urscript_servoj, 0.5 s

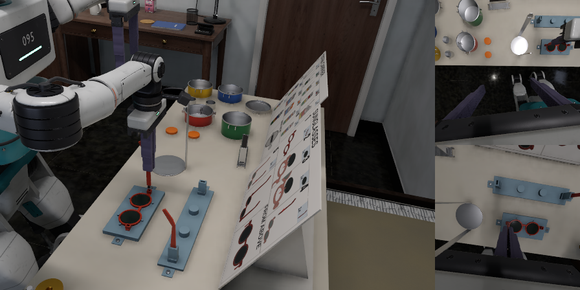R joints 92 20 -94 99 -88 86 -93, 424 -37 107, 0 0 -100, -14 -99 0, 3. L joints 112 55 -76 125 120 -108 77, 309 211 292, 0 0 -100, 0 -100 0, 128. Torso joints 330. Camera 611 -797 659, -2 85 -53, 99 7 8
servoj([1.6124, 0.3445, -1.6463, 1.7269, -1.5379, 1.5049, -1.6182]) # right
rq_move(248) # right
servoj([1.9484, 0.9538, -1.3187, 2.1886, 2.0957, -1.8783, 1.3474]) # left
rq_move(0) # left
set_torso([0.330])

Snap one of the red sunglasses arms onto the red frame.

servoj([1.6011, 0.3406, -1.6540, 1.7202, -1.5495, 1.4950, -1.6208]) # right
rq_move(255) # right
